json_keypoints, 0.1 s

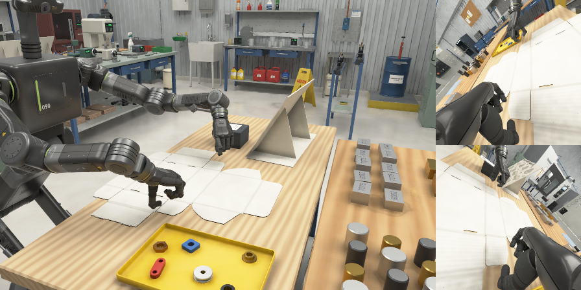R 666 -183 35, 5 11 -99, 49 86 12, 25, tips 16 19 107, 17 75 108, 6 43 75, -10 40 67, -21 39 60. L 661 200 34, 5 -11 -99, -51 85 -12, 25, tips 16 -19 106, 17 -75 107, 6 -44 74, -10 -40 66, -21 -39 60. Base. Camera 1115 -910 538, -36 86 -36, 92 38 1
{"right": {"points": [659.8, -196.3, 154.1, 655.0, -202.6, 32.3, 676.8, -163.9, 37.6], "thumb": [16.3, 19.3, 106.5], "index": [16.7, 74.5, 107.9], "middle": [6.2, 43.5, 74.7], "ring": [-9.9, 40.2, 66.5], "little": [-20.8, 39.3, 59.8]}, "left": {"points": [653.9, 213.2, 153.5, 649.1, 219.4, 31.6, 672.0, 181.2, 37.0], "thumb": [16.0, -19.4, 106.4], "index": [16.5, -74.8, 107.2], "middle": [6.1, -43.6, 74.3], "ring": [-9.8, -40.2, 66.4], "little": [-21.4, -38.8, 59.7]}, "base": [0.0, 0.0, 0.000]}

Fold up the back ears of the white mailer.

{"right": {"points": [661.4, -192.7, 120.8, 657.5, -199.7, -1.0, 679.4, -160.8, 4.3], "thumb": [16.9, 19.0, 106.4], "index": [16.7, 74.7, 108.0], "middle": [6.0, 43.4, 74.2], "ring": [-9.8, 40.3, 66.2], "little": [-20.6, 39.5, 60.1]}, "left": {"points": [655.0, 210.8, 121.0, 651.2, 216.7, -0.8, 673.9, 178.8, 4.7], "thumb": [16.9, -19.2, 105.8], "index": [16.5, -74.9, 107.2], "middle": [6.2, -43.7, 74.8], "ring": [-9.8, -40.9, 66.0], "little": [-21.2, -38.8, 59.8]}, "base": [-0.1, 0.1, 0.000]}
